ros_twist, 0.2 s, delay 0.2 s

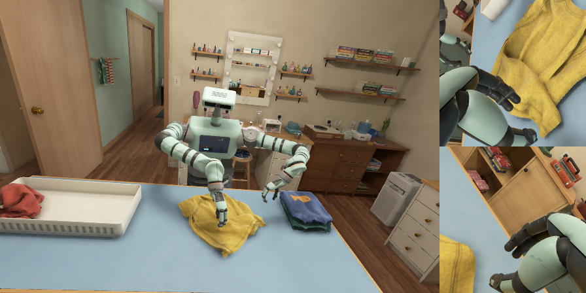R 684 3 932, 9 0 -100, 97 22 8, 32, tips 12 17 105, 18 61 105, 3 62 105. L 536 256 929, 5 2 -100, -25 97 1, 35, tips 13 -15 104, 18 -63 106, 3 -63 105. Base. Camera 1271 -110 1514, -91 12 -41, 8 99 11

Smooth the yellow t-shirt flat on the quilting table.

right_twist: {linear: {x: 0.084, y: 0.048, z: -0.088}, angular: {x: -0.01, y: -0.08, z: -0.02}}
right_gripper: {position: 0.032}
right_thumb: {thumb_x: 0.000, thumb_y: 0.000, thumb_z: 0.000}
right_index: {index_x: 0.000, index_y: 0.000, index_z: 0.000}
right_middle: {middle_x: 0.000, middle_y: 0.000, middle_z: 0.000}
left_twist: {linear: {x: 0.029, y: 0.009, z: -0.082}, angular: {x: -0.02, y: -0.08, z: -0.31}}
left_gripper: {position: 0.036}
left_thumb: {thumb_x: 0.000, thumb_y: 0.000, thumb_z: 0.000}
left_index: {index_x: 0.000, index_y: 0.000, index_z: 0.000}
left_middle: {middle_x: 0.000, middle_y: 0.000, middle_z: 0.000}
cmd_vel: {linear: {x: 0.000, y: 0.000}, angular: {z: 0.00}}
